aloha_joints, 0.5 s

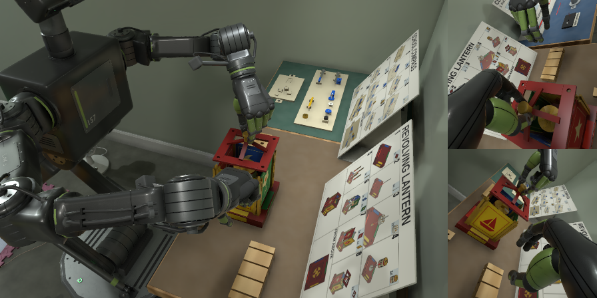R joints 99 42 -84 60 133 -80 -70, 577 -209 986, 12 20 -97, 4 98 21, 41, tips 15 19 124, 24 75 126, 7 75 125, -10 40 66, -22 39 60. L joints 90 22 -62 90 75 -80 20, 532 -4 1001, 3 -4 -100, -71 70 -5, 4, tips 16 -33 124, 16 -59 125, 6 -45 63, -10 -43 56, -22 -42 51. Torso joints 291. Base. Camera 747 -643 1540, -30 70 -65, 92 38 -2
[1.564, 0.381, -1.085, 1.562, 1.307, -1.399, 0.353, 0.04, 0.016, -0.033, 0.124, 0.016, -0.059, 0.125, 0.006, -0.045, 0.063, -0.010, -0.043, 0.056, -0.022, -0.042, 0.051, 1.722, 0.740, -1.463, 1.046, 2.322, -1.389, -1.220, 0.43, 0.015, 0.019, 0.124, 0.024, 0.075, 0.126, 0.007, 0.075, 0.125, -0.010, 0.040, 0.066, -0.022, 0.039, 0.060, 0.291, 0.000, 0.000, 0.000]

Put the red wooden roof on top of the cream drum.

[1.549, 0.374, -1.093, 1.578, 1.290, -1.389, 0.371, 0.00, 0.017, -0.043, 0.121, 0.017, -0.050, 0.123, 0.006, -0.044, 0.063, -0.010, -0.043, 0.056, -0.021, -0.041, 0.051, 1.722, 0.740, -1.463, 1.046, 2.322, -1.389, -1.220, 0.43, 0.015, 0.019, 0.124, 0.024, 0.075, 0.125, 0.007, 0.074, 0.125, -0.010, 0.040, 0.066, -0.021, 0.039, 0.059, 0.291, 0.000, 0.000, 0.000]
